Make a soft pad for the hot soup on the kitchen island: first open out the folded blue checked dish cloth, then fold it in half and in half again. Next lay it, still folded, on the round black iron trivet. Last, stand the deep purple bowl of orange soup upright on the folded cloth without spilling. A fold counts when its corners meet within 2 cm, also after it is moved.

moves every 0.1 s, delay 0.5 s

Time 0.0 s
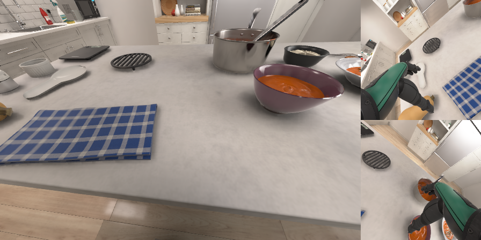C545 R514480322501600500510500599096t515488623i521606624m504606625r487607622l472604602e571480257 L402497305500600499488499401096t515512623i521394624m504394625r487393622l472396602e373505225

hold
R500497499 L500497499
R500490497e499494499 L500490498501500500500e500492497
R500482496501500500500e499486498 L500483497e499482494
R500474495e498478496 L500475496e499473491
R499472496e496476495 L500473496e500468491
R500471499e494474494 L500471498e502465491
R500475501500500500500e495475494 L500474501e501467491
R501478501e498477495 L500478501e500471492
R500479501e498478495 L500479501501500500500e499473492
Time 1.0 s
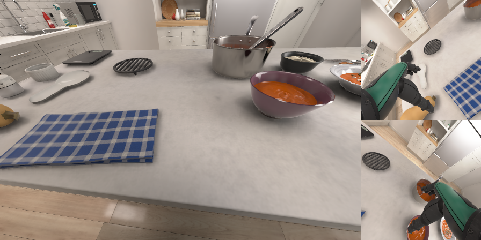C543 R515480324501600501510499599096t515488623i521606624m504606625r487607622l472604602e570482259 L402497307500600500488500401096t515512623i521394624m504394625r487393622l472396602e374505226

R500478500e497477494 L500477500e500471492
R500480500e498478495 L500479500e500472493
R500479501e497478495 L500479500500500500500e501471494
R500480502e497478495 L500480501e501472495
R500480501e497478495 L500480501e501473496
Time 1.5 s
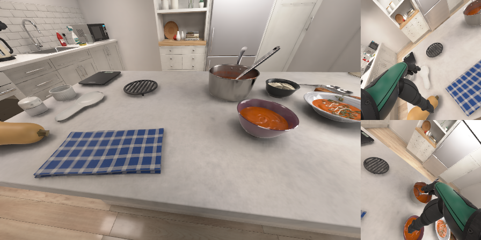C538 R516484331500600501511499599096t515488623i521606624m504606625r487607622l472604602e568486264 L403501315500600500488500401096t515512623i521394624m504394625r487393622l472396602e375506231

R501481501e497479496 L500480501e501473496
R501481502e496480497 L500480502500500500500e501473497
R501483502500500500500e497481497 L501482502e500475498
R500488502499500500500e500483498 L501488502499500500500e498479498
R500495502 L501495502
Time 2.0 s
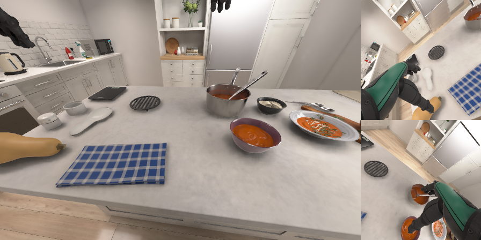C535 R517488339501600501511499599096t515488623i521606624m504606625r487607622l472604602e568489269 L404505323500600500487500401096t515512623i521394624m504394625r487393622l472396602e376506235

R500500502
hold
hold
hold
R494509494500499500500t500501500i500499500m500499500r500499500l500499500 L502508498500501500500t500499500i500501500m500501500r500501500l500501500
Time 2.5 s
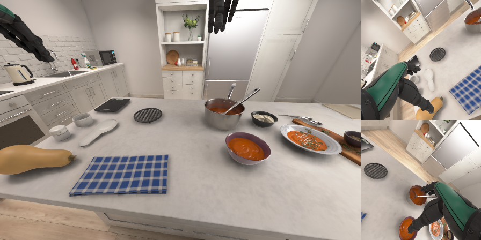C532 R518493345501600500511499599096t515488623i521606624m504606625r487607622l472604602e567493273 L405510329500600500487500401096t515512623i521394624m504394625r487393622l472396602e377507239

R486522490500498500500t500506501i500494501m500493500r500493500l500495503 L504519497500502500500t500494501i500506501m500507500r500507500l500505503
R478538486500496500500t500511501i500489501m500488500r500488500l500492504 L507533497500503500500t500489501i500511501m500512500r500512500l500508504
R472549483500495500500t500515501i500486501m500488500r500488500 L509542497500503500500t500485501i500514501m500512500r500512500
R469555481500495500500t500513500i500488500m500488500r500488500l501493503 L510548496500504500500t500487500i500512500m500512500r500512500l501507503
R468555480500495500500t500512500i500489500m500488500r500488500l501493503 L511548495500504500500t500488500i500511500m500512500r500512500l501507503
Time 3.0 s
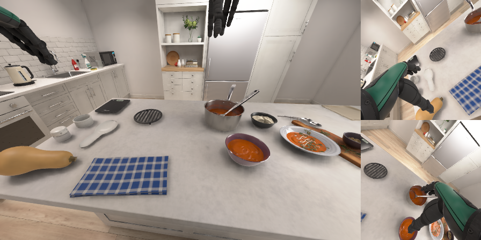C532 R517495345501600500511500599096t515488623i521605624m504606625r487606622l472604602e568493273 L406511329500600499487499401096t515512623i521395624m504394625r487393622l472396602e376507239

R468555480500495500500t500513500i500489500m500488500r500488500l500489502 L512548496500505500500t500487500i500511500m500512500r500512500l500511502e501581534
R468555481499495500500t500513500i500489500m500488500r500488500l500486501 L513548496499505500500t500487500i500511500m500512500r500512500l500514501
R469556481499495501500t500502500i500499500m500499500r500495500l500491500 L511549496499504501500t500497500i500501500m500501500r500505500l500509500
R469555480500494501500t501513498i500493499m500496499r500495500l500493500 L511547496499504501500t501486498i500507499m500504499r500505500l500507500
R469555479500494500500t500501500i500495500m500495500l500497500 L512547500499504501500t500499500i500505500m500505500r500504500l500503500
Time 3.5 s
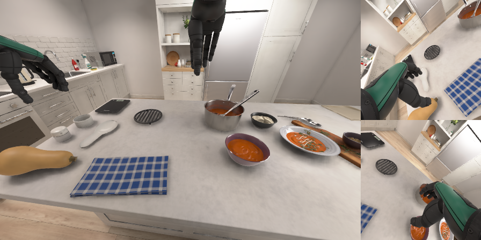C532 R503519336501600501503499600064t515507624i521586626m504587625r488587622l473593608e575501277 L410532327500600500481500402064t515493624i521414626m504413625r488413622l473407608e370533245

R468554480500494500500t500502500m500495500r500497500l500497500 L512547505500505500500t500499500m500505500l500503500
R469556481500494500500t500503500i500497500m500499500 L511548506500505500500t500497500i500502500m500501500
R471557482500494500500t501518496i500491498m500497499 L509549502500504500500t500501500i500500499m500501500
R476559485t500499500i500501500m500499500 L506549496i500499500
R482559489500498501500 L503547491
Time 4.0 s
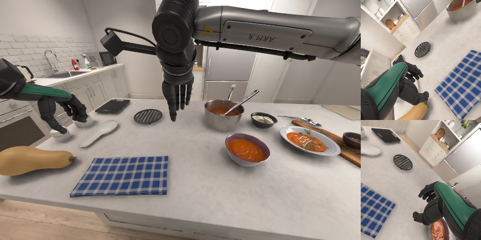C532 R487548326500600501493499600038t516522624i521574625m504576625r488575622l473577609e573510282 L416556326500600500474500404037t516477624i521426625m504424625r488425622l473423609e376565252

R491551493 L501538490
R497538497 L500528492
R501520500 L500515495
R501507501
hold
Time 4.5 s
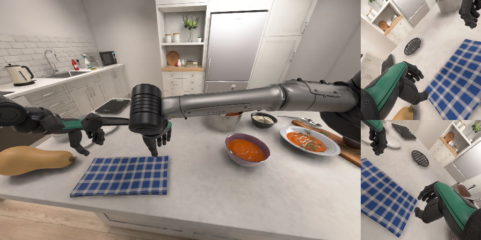C532 R474578318500600500485500599033t515524624i521572625m504573625r488574622l473576609e564520288 L420581326500600500469500405038t515479624i521426625m504427625r488426622l473424609e383582242

hold
R500501499 L500501500
R500510499 L501510501500501500500
R500519500499501499500 L501519501
R500521500 L501520501500501500500
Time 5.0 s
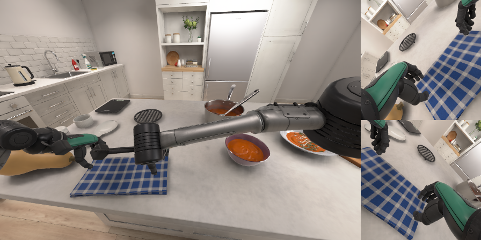C532 R473588318500600501485499599038t515521624i521573625m504573625r488574622l473576609e562525290 L420588324500600500469500405038t515480624i521426625m504427625r488426622l473424609e385587237

R500514500 L500516501500501500500
L500509500
R500501500 L500504499
R500500500 L500502499
R500501500 Li500501500
R500502500 L500501500
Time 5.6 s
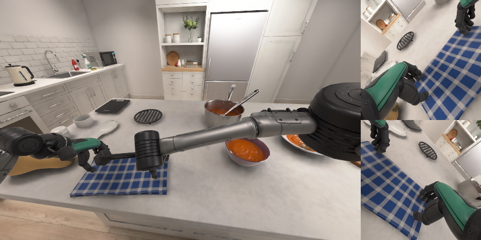C532 R473595317501600499486501599038t515521624i521573625m504573625r488574622l473576609e561528290 L421595324500600500468500405038t515480624i521426625m504427625r488426622l473424609e387589233

R500502500
Lt499500501
hold
hold
Rt500499501
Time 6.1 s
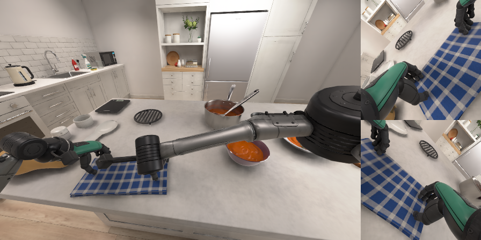C532 R473596317501600500486500599038t515521624i521573625m504573625r488574622l473576609e561529291 L420597324500600500467500406038t515480624i521426625m504427625r488426622l473424609e388589233

L500501501
R501501504500502500500 L502501507499502500500
R503501508500503500500 L504501514500503500500t500501500m500499501
R505502514500505500500m500500501 L506501523500505500500t500500499
R507502519500506500500m500501501 L507501530500506500500
R508501521500507500500 L509501534500507500500
R507501521500507500500t499499499 L509501533500507500500
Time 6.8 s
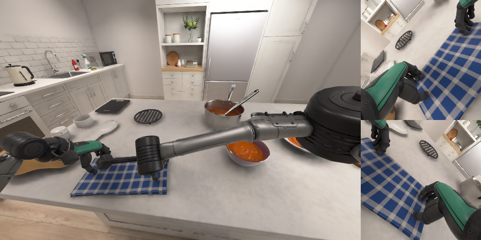C532 R473597318500600500487500599038t515520625i521573625m504573625r488574622l473576609e560529291 L421597325500600500466500406038t515480625i521427625m504427625r488426622l473424609e387589234

R506502517500506500500 L507501527500506500500i500499500
R504502513500505500500 L505501520500504500500
R503501507m500502500 L503501511m499498500
L501501505i501498500
Ri500502500
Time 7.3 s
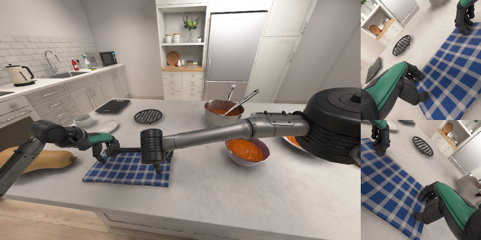C532 R476597326500600500497500600038t515520625i521573625m504572625r488574622l473576609e560529291 L425597339500600500457500410038t515480624i521428625m504427625r488426622l473424609e385584248

Rt500500501
Rt500497501i500505500m499505501r500503500l500503500 L500500500t500503500i500496500m500495500r500497500l500497500
R500496501t500496500m499506501 L500494500i500495500
R500490500i500505500 L499487499t500504500m501495501
R500484497t500496500m500504500 L498481492502499499500t500502500
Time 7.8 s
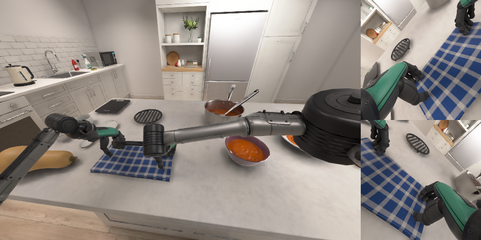C532 R477597330500600500501500600038t515520624i521573625m504573625r488574622l473576609e560530291 L426597344500600500453500412038t515480624i522427625m503427625r488426622l473424609e386583253

R500481492501500500500t500499500i500499500m501500499 L496481482504498498500i499501500m500501500
R501484484504500500500t500501500m501498499 L495487472505497498500
R501491477506500500500 L494494467505496497500m500502499
R501496475507500500500m500498500 L493498466505496497500t500499500i500501500m500501500
R501498476507500500500 L493499467505496498500
R501499480506500500500 L494499472504496498500
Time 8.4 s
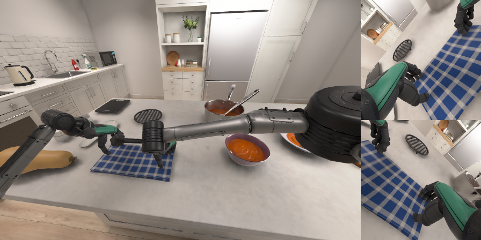C532 R477592329500600500501500600048t515516624i521579625m503579626r488577622l472579609e561527290 L426591342501600501454502411047t515483624i522422625m504421626r488424622l472421609e385582250

R500499485504500500500 L495499479503497499500
R500499491 L497500489
hold
hold
hold
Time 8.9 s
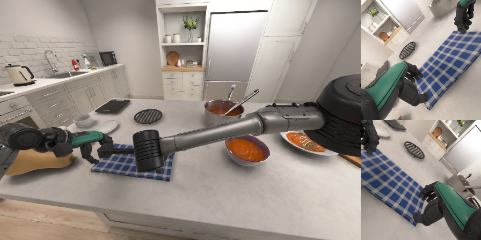C532 R478589318500599511501489599045t515517624i521577625m504576625r488577622l472579609e561523290 L422589326504599512461512409044t515483624i521424625m504423625r488424622l473421609e389590232

R500501500 L500501500
R500509499500500499500 L501508500500500499500
R500518498 L502517500
R501520498 L502519500499499500500
R501514498501500500500 L501515499
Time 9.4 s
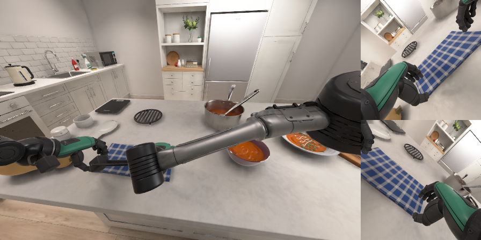C532 R478588315500599513501487599045t515517624i521577625m504576625r488577622l472579609e561523289 L421589322505599513463514408044t515483624i521424625m504423625r488424622l473421609e390592228

R501507499 L501509500
R500504499 L501505500
R500502500 L501503500
R500503500 L500503500
R500503501 L500503500
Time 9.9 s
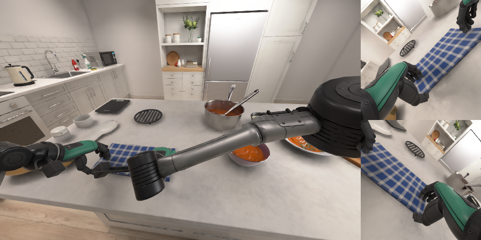C532 R478595315501599513501487599045t515517624i521577625m504576625r488577622l472579609e560526290 L422595323505599513464514408044t515483624i521424625m504423625r488424622l472421609e392594225

R500503501 L500504500
R500503501 L500503501
Lt500501501
R500503501t501500500
Lt501501501
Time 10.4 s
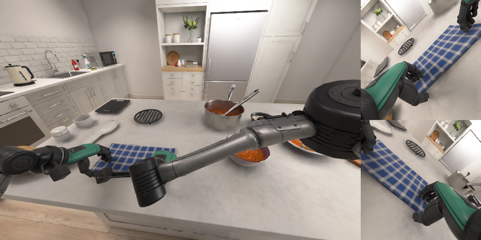C532 R478597315501599514501486599045t515517624i521577625m504576625r488577622l472579609e559527290 L422597323505599513464514408044t515482624i521424625m504423625r488424622l472421609e393594225

hold
hold
R500502501496500500500 L500502501497501500500
R500501502493501500500t501503500i500497500m500498500r500497500l500497500 L500501501495501502500t500498500i500502500m500503500r500502500l500503500
R500500503t501504500i500498500m500499500r500494500l500494500 L500500502496500502500t500496499m500502499r500506500l500506500
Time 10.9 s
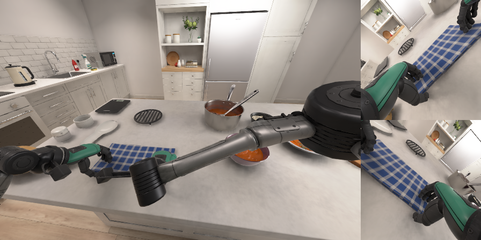C532 R478597315500599514501486599044t515517624i521577625m504576625r488577622l472579609e559527291 L422597323505599512464513408044t515482625i521424625m504423625r488424622l473421609e392594225

R500499503t501513498i500493499m500497499 L501499503t501488498i500505500m500503499
R500499502t502523495i500488498m500494499r500496500l500496500 L501499502t502478494i500511498m500506498r500504500l500504500
R500500503t499498501i500499501m500499501 L501499503t500501501i500501501m500501501
R500499504497500500500t499494502i500499501m500497501r500498500l500498500 L501499504497500500500t499505502i500502501m500503501r500502500l500502500
R500499505494499501500t499498501i500499500m500500501r500496500l500496500 L502499505494500502500t499505503i500502501m500503501r500504500l500504500
R501498505491500501500t501518495i500490498m500496499r500496500 L502498505492500503500i500504500m500504501
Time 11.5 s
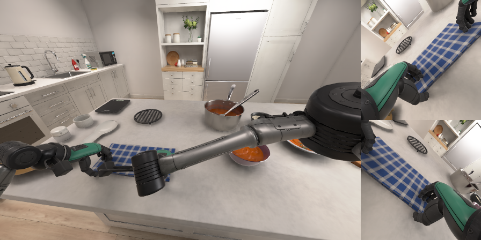C532 R478597315501600507502493600039t515521624i521574625m504574625r488573622l472574609e560527290 L422597323503600507463508408039t515479624i521426625m504425625r488427622l472426609e390592228

R501498505491500500500t503532488i499484495m500492497r500497500l500497500 L502498504492500503500t500496500i500505500m500505500r500505500l500505500
R500498505493500500500t503529487i499484495m500491497r500497500l500497500 L501498504494500502500m500505500
R500498504t502518492i500488496m500492498r500496500l500496500 L501498503497500502500t500491498i500505499m500502499r500505500l500505500
R500498503 L501498503t502478492i500511496m500505498r500505500l500505500
R500498503t503516492i499485495m500496499r500496500l500496500 L501498503t504468485i499517493m500509496
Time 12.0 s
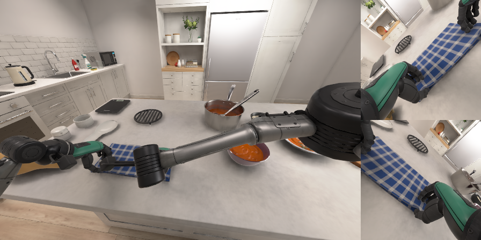C532 R478597317500600502501498600024t515529623i521567625m504570625r488568622l472569609e562528290 L423597325501600502463502407026t515473625i521433626m504431625r488432622l472431609e387589234

R500499503501500500500t502516491i499484494m500495499r500496500l500496500 L501498503502500499500t503474487i499514494
R500499503502500500500i499483494m500495499 L501499502i500514495r500501500l500501500
R500499502503500500500t503517491m500495499r500498500 L501500501502500499500m501503499r500502500l500501500
Rm501495499l500499500 L501499501502500499500t503479489i499516494m501504499l500502500
Rt503518490i499482493m501494498r500498500l500498500 Lm500505499r500502500l500502500
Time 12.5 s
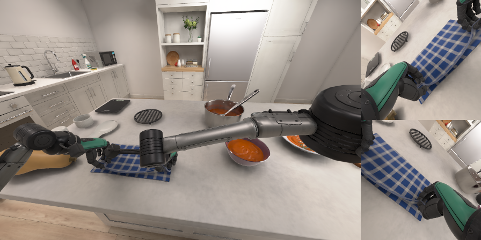C532 R478596319500600494502506600000t516549618i522561624m504561623r488562622l472564609e562528290 L423596326498600495463494407003t516458621i521442623m504438624r488440622l472438609e385585239

Rt503519490 L500499500t503479489i499517493m500506499r500502500l500502500
R500496500m500494498 L500496500i500518493
R500492500i497482493r500499500l500499500 L500492500t504479489r500502500l501502500
R500488500t502519490m500493498r500499500 L500488500t504479489i498519493m500507498
R500487499i498481493r500499500l500499500 L500487500t504478488m500507497l500502500
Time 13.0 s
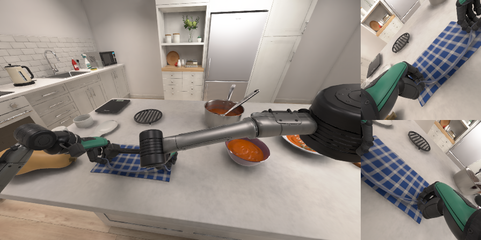C532 R478595320500600497502503600000t516549619i522560625m504559623r488558622l472560609e562528290 L424595327500600498463498407000t515453620i521441624m504442623r488442622l472440609e385586239

R500491500t503520489i499480492m501493497r500499500l501498500 L500491499r500502500
R500496500m501492497r500498500 Lt504477488i496519492m501508497l500502500
hold
Lr500501500
Lt505477487i498521491r500501500l500501500
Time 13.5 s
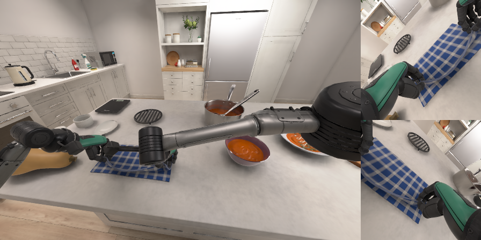C532 R478592320500600497502503600000t516549619i521560625m504559624r488556622l472558609e562526290 L424592327500600498463498407000t516453620i523442625m504443624r488445622l473443609e385585240

R501497502501500500500 L500497503m501509496
R502491509 L501491510501500500500r500501500
R503484518502500500500 L503483518502500500500
R504476528502500500500 L504475528503500499500
R505471535503500500500 L504471535503500499500
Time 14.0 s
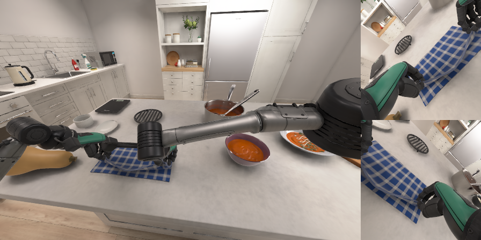C532 R478590320500600497502503600000t516549620i522560625m504558624r488554622l473556609e562525290 L424590327500600498463498407000t514452620i521442625m504443624r488447622l473445609e384585241

R506470539503500500500 L504470539503499499500
R506473540503500500500 L505473541503499499500
R507478542504500500500 L505478543504500498500e515491539
R507486544504500500500 L506486545504500498500
R507497546504500500500 L507497546504500498500
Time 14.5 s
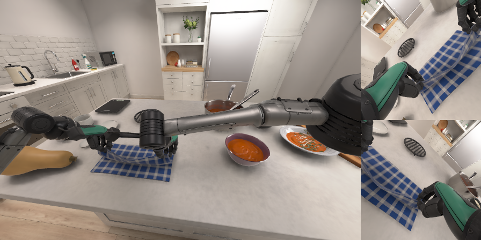C532 R479583328500600500502500600000t516549620i522560625m504558624r488554622l473556609e563522289 L425583336500600500462501407000t512452620i518441626m504442625r488448622l472446609e382577252

R507508546504500500500 L507508546504500499500
R506518544505500500500 L506519544505500499500
R506526540505500500500 L505526541
R505533535504500500500 L505533537504499499500
R504535530503500500500 L505535531
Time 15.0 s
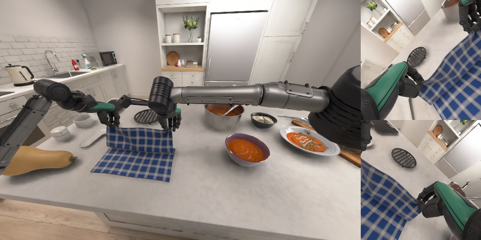C532 R482572350501600506502494600000t516549620i522560625m504558624r488554622l473556609e561522289 L428572358503600505463506407000t512452620i518441626m504442625r488448622l472446609e389572271

R503534523503500500500 L504535523503500500500
R502529516 L503529517
R501522510 L502523512502500500500
R501514507e496514500 L501514508
R501507503 L500507503
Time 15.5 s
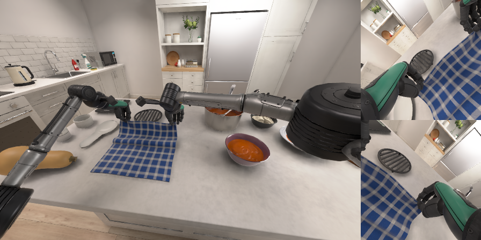C532 R485584371501599511501489599000t516549620i522560625m504558624r488554622l473556609e554531291 L431584379505599510463511408000t512452620i518441626m504442625r488448622l472446609e399575280

R500503500501500500500 L501502500
hold
hold
hold
R500499501 L500499501
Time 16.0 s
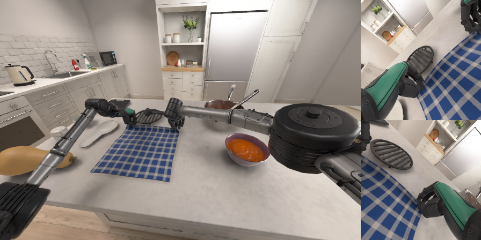C532 R486595379501599513501487599000t516549620i522560625m504559624r488554622l473556609e551538292 L432595387505599513463514408000t512452620i518441626m504442625r488448622l472446609e402577281

R500498503t502514493i498485494m500495498r500503500l499502500e500504499 L500498502t506484492i502517494m500506497r500497500l500497500
R500497503t500495501i498497498m500503500r500509500l499508500e499506500 L501497503t504503500i502503498m500498499r500489500l500492500
R501497503t499478505i499507500m500509501r500513500l500510500e500507500 L501497503t503520504i503492500m500491500r500484500l500489500
R501497503t499474505i499510500m500511501r500511500l500510500e500505500 L501497503t502524504i501489500m500490500r500490500l500488500
R501495503t499478503r500507500l500508500e499505500 L500495504t502522503i501489500m500492500r500492500l500491500
